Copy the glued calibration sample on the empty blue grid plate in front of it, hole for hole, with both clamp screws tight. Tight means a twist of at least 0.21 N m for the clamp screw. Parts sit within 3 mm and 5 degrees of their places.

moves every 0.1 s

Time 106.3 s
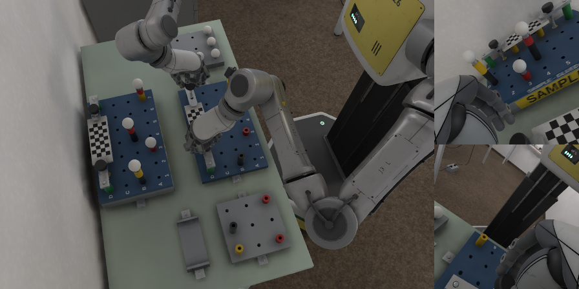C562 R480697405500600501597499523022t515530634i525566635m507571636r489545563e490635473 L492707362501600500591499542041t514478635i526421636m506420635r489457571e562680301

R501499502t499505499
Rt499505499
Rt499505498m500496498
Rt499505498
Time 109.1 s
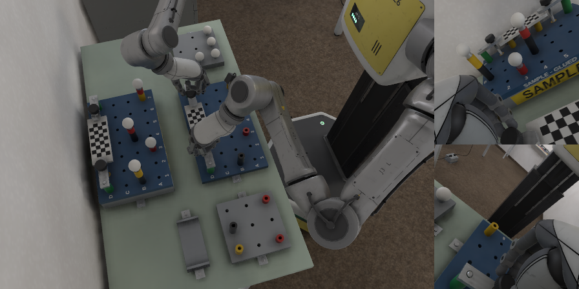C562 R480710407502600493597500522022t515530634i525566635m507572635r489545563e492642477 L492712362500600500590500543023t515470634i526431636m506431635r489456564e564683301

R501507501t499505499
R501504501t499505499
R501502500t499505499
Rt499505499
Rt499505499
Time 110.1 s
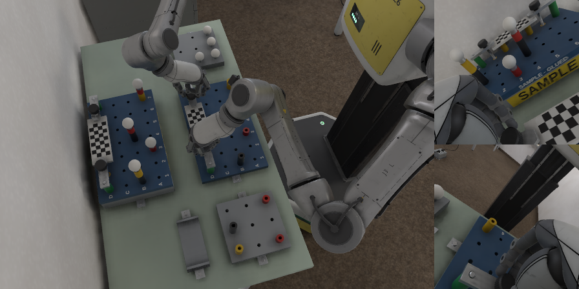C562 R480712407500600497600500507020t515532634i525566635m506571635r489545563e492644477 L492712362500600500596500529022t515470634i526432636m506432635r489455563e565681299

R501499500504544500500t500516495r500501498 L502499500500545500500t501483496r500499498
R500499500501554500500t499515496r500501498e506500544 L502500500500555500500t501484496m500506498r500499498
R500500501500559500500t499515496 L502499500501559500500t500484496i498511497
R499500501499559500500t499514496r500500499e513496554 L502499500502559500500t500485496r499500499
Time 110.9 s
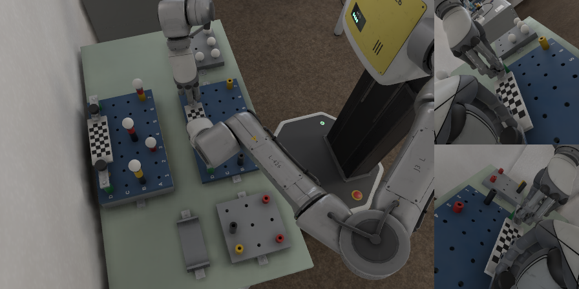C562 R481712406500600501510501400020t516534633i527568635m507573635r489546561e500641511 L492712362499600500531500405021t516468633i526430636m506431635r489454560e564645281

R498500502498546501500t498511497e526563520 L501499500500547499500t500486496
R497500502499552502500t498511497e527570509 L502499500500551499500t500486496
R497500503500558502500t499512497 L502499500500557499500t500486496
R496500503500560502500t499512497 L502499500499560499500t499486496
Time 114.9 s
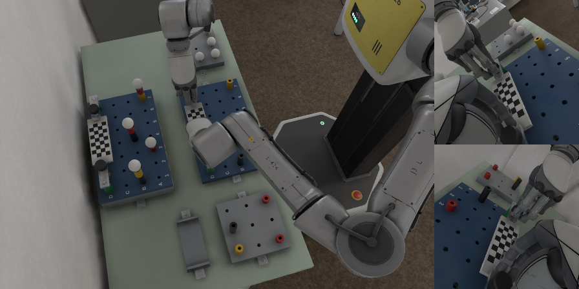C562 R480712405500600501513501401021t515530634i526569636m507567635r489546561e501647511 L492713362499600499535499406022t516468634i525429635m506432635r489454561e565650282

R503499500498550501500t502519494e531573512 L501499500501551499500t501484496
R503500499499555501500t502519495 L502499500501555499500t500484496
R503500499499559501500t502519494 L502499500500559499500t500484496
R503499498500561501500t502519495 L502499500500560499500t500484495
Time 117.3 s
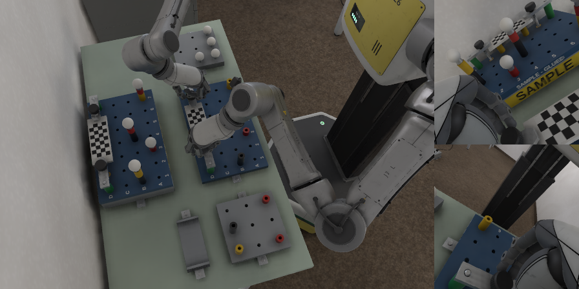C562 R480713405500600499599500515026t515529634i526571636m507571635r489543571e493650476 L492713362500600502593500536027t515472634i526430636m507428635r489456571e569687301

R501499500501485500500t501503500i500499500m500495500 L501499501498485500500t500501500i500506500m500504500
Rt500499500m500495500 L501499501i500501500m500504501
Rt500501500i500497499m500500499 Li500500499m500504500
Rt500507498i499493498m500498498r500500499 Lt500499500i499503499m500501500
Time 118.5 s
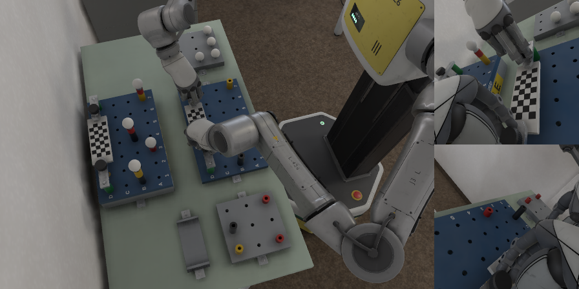C562 R479713405499600502550502413020t515531634i526570636m506566634r489544563e497649501 L492713362500600499567499425022t515470634i526431636m506432635r489456564e572664282

R502500502498555500500t501517495e518507540 L502499499501554500500t501485495i498512496r500499497e474462501
R504499501498553500500t501517495r500501498e524537529 L501499499501552500500t501485496r500499497
R504499500498552501500t501516495e529558517 L501498499501552499500t501486496r500499498
R504499499498555501500t501516495r500501499e527560503 L502498499500555499500t500486496
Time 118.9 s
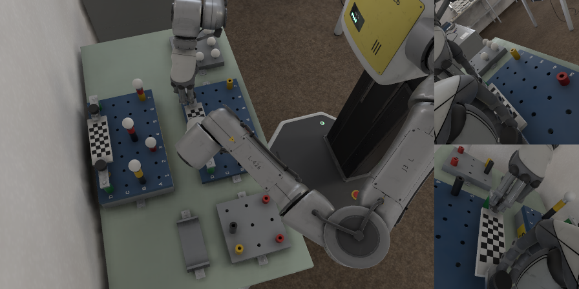C562 R479713406500600501473501404020t515531634i526570636m506566635r489545561e507661514 L492713362499600500494499400022t515469634i526431636m506432635r489455561e560652286

R504499498499559501500t501517495r500502499e522556487 L502498499500559499500t500486496i498513496r500499499
R504499498499560501500t501517495 L502498499500560499500t500486496
R503499497499558501500t500513497i499492498m500497499 L502498499500558499500t500489497i498510497m501505498
R503499496500550501500t500504499i500497499m500499499r500499500 L502498499499550499500t500496499i499503499m500502499
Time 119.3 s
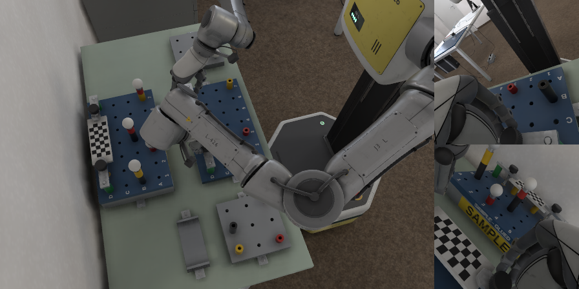C562 R480713406501600499409500458021t515530634i526569636m506566634r489547560e515683505 L492713362499600502421500439022t515470634i526431636m506432635r489454560e544651302

R503499496501537501500t500501500i500501500m500501500r500499501 L501498499498537499500t500499500i500499500m500499500r500501501
R503499496501508501500t500501500 L501498499499508500500t500499500i500499500
R502499497501478501500t500501499i500502500m500501500e495485519 L502499499499478500500t500500499i500499500m500499500
R502499499501457501500t500501499i500502500 L502499498499456500500t500501500i500499500m500499500e522503471
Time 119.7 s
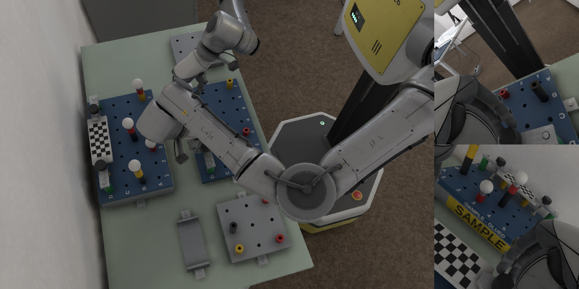C562 R480713405500600500411500455026t515528634i526571636m506569635r489546561e515686500 L492713362499600500422499437026t515471633i526429636m506430635r489455561e541651305

R502499500500445500500t500499499i500504500m500502499 L501499499500444500500t500503500i500497500m500497500
R501499501500441500500t499495500i500507500m500508500r500499503 L501499499501440500500t499506501i500493500m500493500r500501503
R500498501499440499500t499494500i500505500m501509500r500499506 L501499499501440500500t499504500m500493499r500501506e540503462
R500498501499442499500t499497501m501505501r500498507 L501499499501442501500t500501500i500497499m501496500r500501506
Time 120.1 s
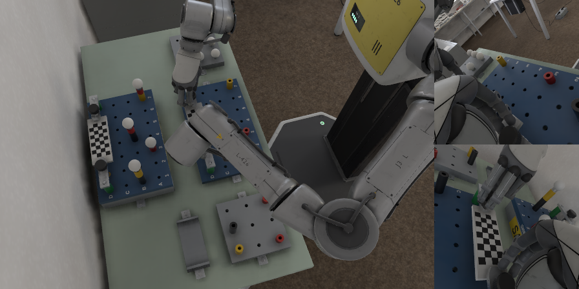C562 R480713405499600502477502403038t514523634i526577636m506577635r489545566e509666514 L492713361501600498497498400038t514476634i526423636m506422635r489456566e556652289

R499497501498445499500t500501500r500499506e478457491 L501500500502444501500r500501506
R499498501499445499500 L503499502502445501500e538535486
R501498500500444499500r500500502 L503498502502444502500m500501500r500500503e537560500
R502497499500443498500 L501499501501442502500
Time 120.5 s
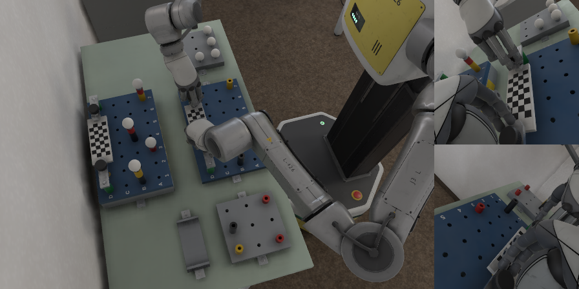C562 R480713406498600500556501417037t514524634i526577636m507577635r489544571e500653506 L492713361502600499572498430037t514475634i526423635m507423635r489457571e571664283

R502497499500441498500i500498500m500499500r500500501 L501499501500440502500
R501498499501440499500t501503500i500495500m500496500 L501499502500440502500t500497500i499503500m500503500
R501499499501440499500t501504500i500494500m500495500 L501499502500439502500t501496500i499504500m500505500
R502498499502446500500i500494500m500495500 L501499502500446501500i500504500
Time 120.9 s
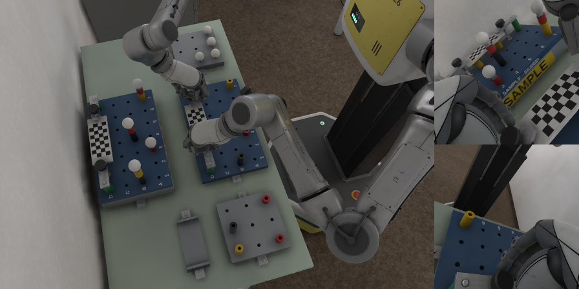C562 R480713405499600498598500479030t515527634i526573636m507574635r489544571e494652483 L492713361501600501600499501031t515473634i525425635m507426635r489456571e573684295

R502498500502456500500t501503501i500494500m500495500e495489457 L501499502499456501500t500497500i500504500m500505500
R501498501502472500500t500503501i500499500m500495500 L501498502498472501500t500497500i500504500m500505500
Rt501504500m500495500 Lt500500501i500504500m500505500
Rt501506500m500499500 L501499501499497500500t500502500i500504500m500505500
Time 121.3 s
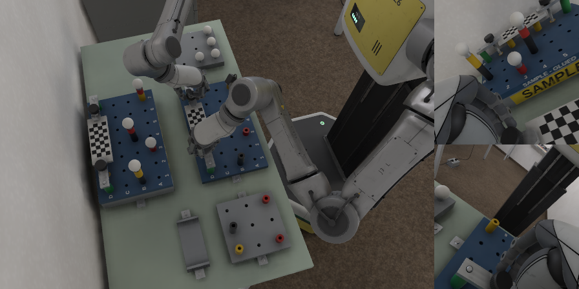C562 R480713405500600499597500522024t515530635i526572636m507569636r489544571e493649472 L492713362500600500590500543025t515472635i526430635m507431636r489456571e568692307

Rt501507498i499493498m500497498 Lt500495499i500501500m500502499
Rt501512496i499489497m500494497r500500497 L501499501500501500500t501488497i499504499m500504498r500500497
R502499501500510500500t501518494i498487497m500490496e500499505 L501499501500511500500t502482495i499507497m500507496
R501499501500525500500t501516495i498489497m500492497r500500497 L500499501500525500500t501484496r500500497
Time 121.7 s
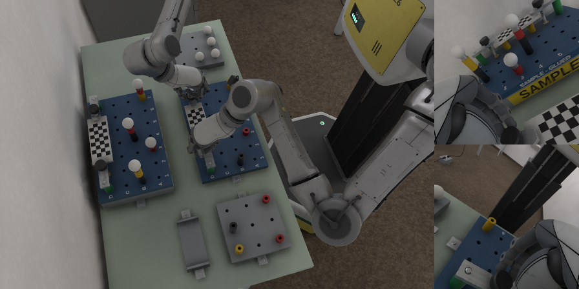C562 R480713405500600500599500512021t515531634i526569636m507568635r489544569e493648473 L492713361500600500595500532022t515469634i526430635m507432635r489456568e569691305

R501499501500541500500t501518495r500500497 L500499501500541500500t501483496i499509498m500508497r500500497
R501499501499553500500t501518495r500500497e506505547 L501499501500553500500t501484496r500500497
R501499501499558500500t501518495r500500497 L501499501501558500500t501483496r500500497
R501499502499560500500t501518494r500501497 L502499501501559500500t501484495r500499497
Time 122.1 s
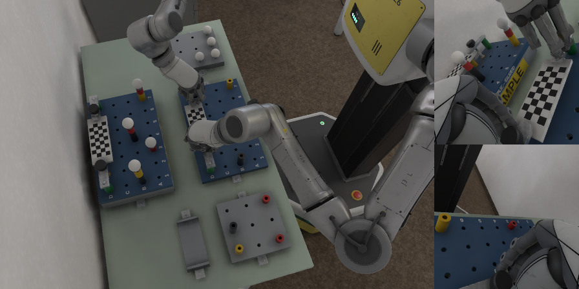C562 R480713405499600502579502439021t515530634i526569636m507567635r489544565e495650491 L492713362501600499590499456022t515469634i526431636m507433635r489456565e574677289

R501499502498559500500t501518495r500501497 L502499501502558500500t501484495r500499497
R501500502498556501500t501519494r500501497 L502499501502556500500t501484495r500499497
R502500501498554501500t501518495 L502499500501553500500t501484496i498509497e474467502
R504499500498552500500t501518495r500501498e525540526 L502499500501552499500t501484496r500499498
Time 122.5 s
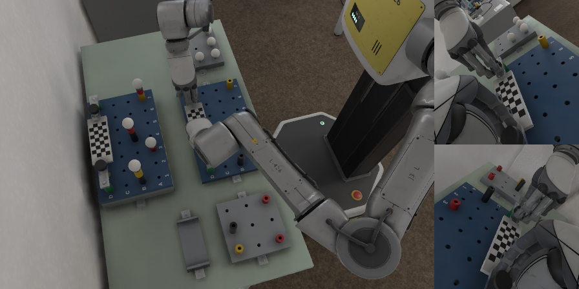C562 R479713405499600502508502400021t515531634i526569636m507567635r489545561e501651511 L491713362499600499529499404021t515469634i526430636m507432635r489455561e567658283

R504499500498552500500t501518495e529561513 L502499500501553499500t500485496
R503500499498556501500t501519495r500501499e527561499 L503499500500556499500t500485496i499510497r500499499
R503499498499559501500t501519495 L503499499500559499500t500485496
R503499498499561501500t501519495 L503499499500560499500t500485496
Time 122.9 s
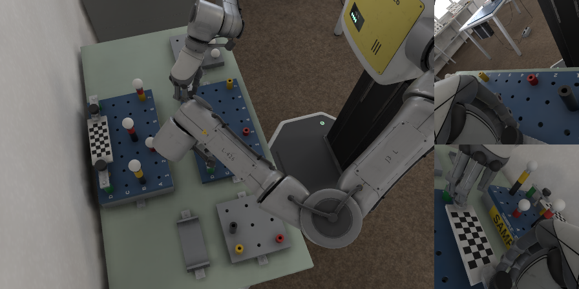C562 R480713406501600500431501427021t515530634i526569636m507567635r489546560e512674512 L491713362499600501448500415022t515469634i526430635m507432635r489454560e551654294

R503499498500558501500t501512497i499494499m500496499 L503499499499557499500t500490497i499506498m500505498
R503499497500549501500t500503500i500499500m500499500 L502499498499548499500t500497500i500501500m500501500
R503499497500532501500t500499500i500501500m500501500 L502499498499531499500t500499500i500499500m500499500e479485524
R502499497501501501500 L502499498499500500500t500500499i500499500m500499500e493484502
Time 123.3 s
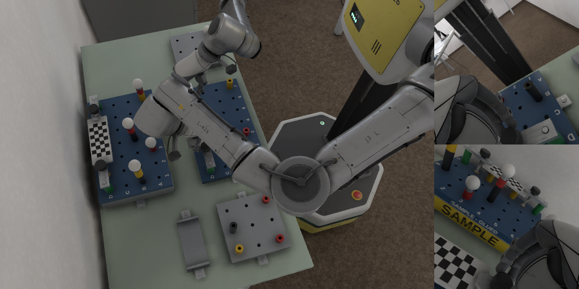C562 R480713405500600498403500476024t515528635i526570636m507569636r489546560e516689496 L492713362500600501410501457025t515471635i526429635m507431636r489454560e539651308

R502500498502473501500t500500499i500501499m500500499 L501499498499472500500i500498500m500499500e510494483
R502500499501454501500t500500499i500502500m500500499 L501499499499453500500t500500499e525509470
R502499500500443500500t500498499i500504500m500503499 L501499500500443500500t500503500i500496500m500498499
R501498500499440499500t499494500i500507500m500508500r500498504 L501500500500440501500t499506501i500495500m500493499r500502504
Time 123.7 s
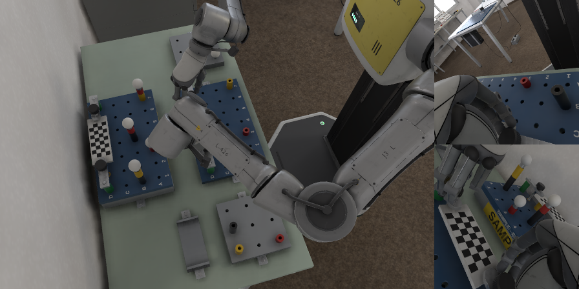C562 R480713405499600502433501426028t515527634i526572636m507571635r489546560e513677509 L492713362500600499449500414028t515472633i526427635m507428636r489454560e548651297

R501498501499441499500t499495500m500509500r500499506 L500499499501440501500m500492499r500501506
R500498501498444499500t500499500i499503500m500504501r500499506 L501499499502442501500t500502500m500495500r500501507
R499498501499446499500r500499506 L501499500502444502500m500500501r500501506
R499497501499445499500r500499505 L502499502502444502500r500501505e537535488
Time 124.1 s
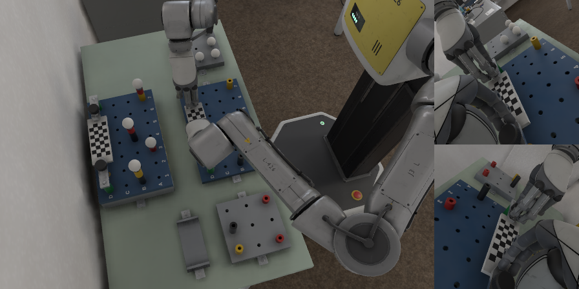C562 R480714405499600501511502401037t514524634i525577635m507578635r489544568e504656512 L492714361501600498531498405038t514476634i526423635m507421635r489456568e564653283

R501497499499443499500 L502497503502443502500e533554501
R501497498500442499500 L502498502501441502500
R501497499501440499500i500499500m500498500r500500501 L501498502501440502500i500502500m500502499
R502498499501440498500t501504500i500495500m500495500 L500498502500440502500t501496501i500505500m500506500
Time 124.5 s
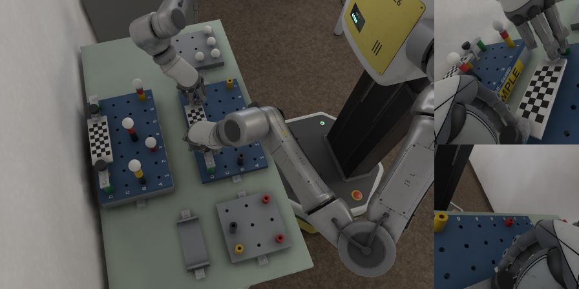C562 R480713405498600499582501443036t514524634i525577635m507577635r489544571e496652494 L492713361502600500592498462036t514476634i526424635m507423635r489456571e574675287

R502498499501441499500m500495500 L500498502500441502500i500505500
R501498500501448500500i500495500m500495500 L501497503500448502500t501496500i500505500m500505500
R502498500502459500500t500503501i500495500m500495500e495489459 L501497503499459502500t501494500i500505500m500506500
R502499500502476500500i501500500m500495500 L501497502499476501500i500503500m500506500
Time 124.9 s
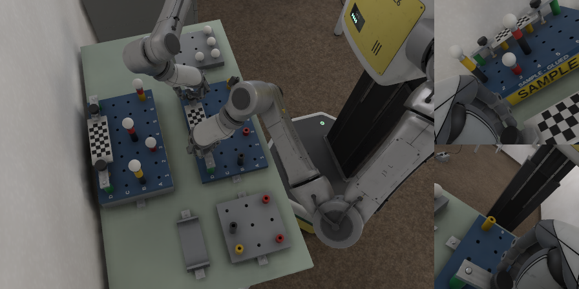C562 R480713405500600499598501519025t515529634i526572636m507570636r489544571e493649474 L492713362500600501592499539024t515471635i526430636m507431636r489456571e569690304

Rt501504500i500501500m500494500 L501498502499491501500t500500499i499500500m500506500
Rt501506500m500500499 Lt501494498i499504499m500503498
Rt501507498i499495499m500497498 Lt501487497i499508498m500505497r500500497
R501499501500501500500t501512497i499492498m500493497r500500497 L500498501500502500500t502482495i499510497m499508496
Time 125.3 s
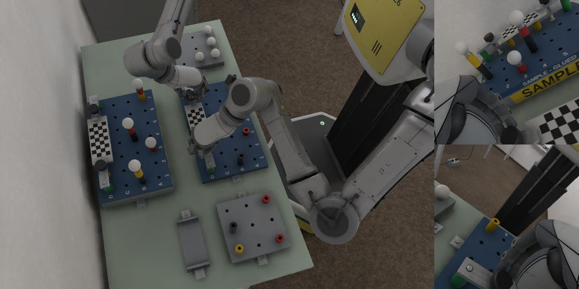C562 R480713405500600500598500522023t515531635i526572636m507569635r489544571e493648472 L492713361500600500591500542022t515470634i526430636m507432636r489456569e568691306

R501499501500513500500t501515496i499490498m499490497 L500498501500513500500t501484496m499507497r500500497
R501499501500529500500t501512496i499493498m499493497r500500497e501502520 L500498501500528500500t501483495m500507497r500500497
R501499501500543500500t501513496m500493497r500500497 L501498501500543500500t501483495r500500497
R501499501499554500500t501515496i499493498m500493497r500500497 L501499502501554500500t501483495r500500497
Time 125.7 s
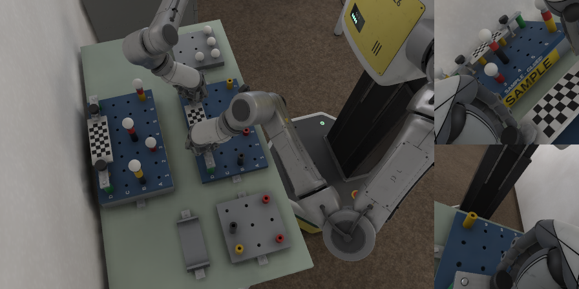C562 R480713405499600501599501484022t515531634i526570635m507567635r489544567e493649481 L492713361501600499600499505021t515469634i526431635m507433635r489456566e572685296

R501499502499559500500t501517495i499492498m500493497r500500497e511505556 L502499502501559501500t501483495r500499497
R501499502498560500500t501518495r500501497 L502498502502560501500t501483495r500499497
R501499502498558500500t501518495r500501497 L502498501502558500500t501484495i498510497r500499497
R502499502498556500500t501518495r500501497 L502499501501555499500t501484495r500499498
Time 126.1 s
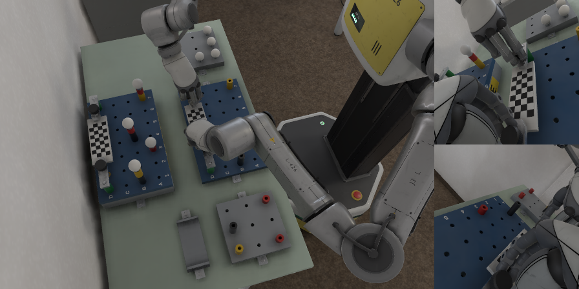C562 R479713405499600501551502414021t515531634i526570635m507567635r489545563e499650504 L491713361500600499568499427021t515469634i526430636m507433635r489455562e572664283

R503499501498554500500t501518495e519516535 L502499500501553499500t501484496
R504499500498552500500t501518495r500501498e526546523 L502498500501552499500t500485496r500499499
R504499499498553501500t501518495m500492497e529560510 L503498500501553499500t500485496
R504499499499557501500t501518495e525558495 L503498500501557499500t500485496
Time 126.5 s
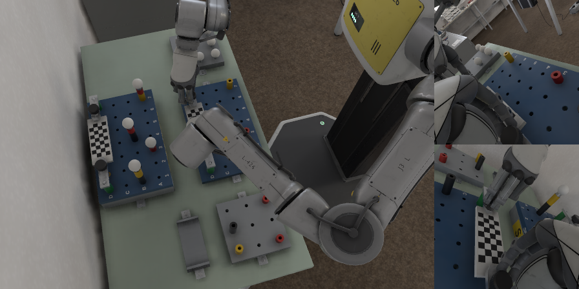C562 R479713406500600501475501403021t515531634i526570635m507567635r489546560e508665514 L491713362499600500496499400021t515468634i526430636m507432635r489454560e559653287

R503499498499559501500t501518495e520553479 L503498500500559499500t500485496
R503499498499560501500t501518495 L503498499499560500500t500485496
R503499497500555501500t501510498i499496499m500496499 L503498499499555500500t500491498i499506499m500504499
R503499497500547501500t500501500i499500500m499500500 L503498498499546499500t500499500i500501500m500501500
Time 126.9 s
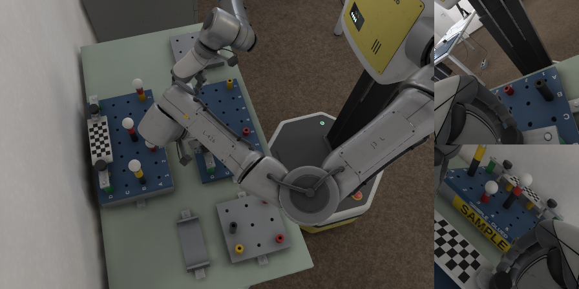C562 R480713406501600499407500464022t515530635i526570635m507567635r489546560e515685503 L492713363499600501416500445022t515470634i526430636m507433635r489454560e543651304

R503499497501526501500t500501500i500501500m500501500 L502499498499525499500t500499500i500499500m500499500e482488521
R503499497501495501500t500500499i500502500m500501500 L501499498499494500500t500499500i500498500m500499500
R502499498501468501500m500501499e493479528 L501499499499468500500t500499499m500499499
R501499499501451501500t500500499i500502500 L501500499499451500500t500500499i500498500m500499499
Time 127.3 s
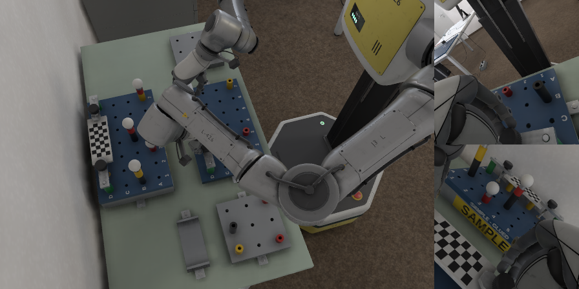C562 R480713405500600500415500448027t515528634i526572635m507570635r489546560e515685502 L492713362500600500427500432026t515471634i526428636m507429636r489454560e542649304

R501499500500443500500t499497500i500505500m500503499 L501500499500442500500t500503499i500495500m500497499
R501499501500441500500t499495500i500506500m500508500r500498505 L501499499501439501500t499506500i500495500m500493500r500502505
R501498501499442499500i500504500m500507501r500499506 L501499499501441501500t499504500m500492500r500503507
R500497501499445499500t500499500i500501500r500499506 L501499499501444501500m500497500r500502507
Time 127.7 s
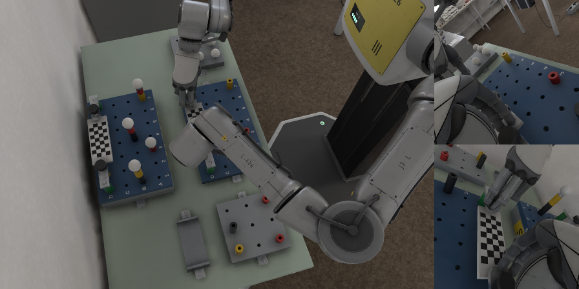C562 R480714405499600502484502401038t514523634i526577635m507577635r489545565e508666514 L492713361501600498505498400037t514476634i526423636m507421635r489456566e558651287

R499498501499447499500r500499506 L501499501501446501500r500501506e534510478
R499498501499447499500e480477473 L502499503502447502500r500500504e536543491
R501497499499446498500 L502498503502446503500e535566505
R502497499500443498500r500500501 L501499501501443502500
